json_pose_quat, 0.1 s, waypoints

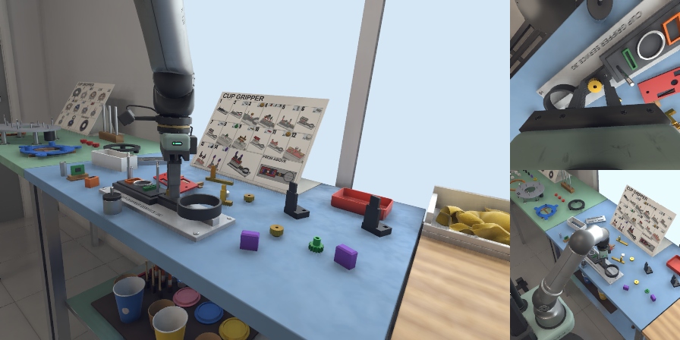R 465 88 50, 0 0 -100, 52 86 0, 32. Base. Camera 116 -368 246, 79 56 -25, 59 -80 8
{"arm": {"position": [0.465, 0.088, 0.050], "rotation": [0.000, -0.269, -0.963, -0.001], "gripper": 0.032}, "base": [0.000, 0.000, 0.000]}

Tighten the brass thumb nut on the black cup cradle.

{"arm": {"rotation": [0.001, -0.277, -0.961, -0.001]}}
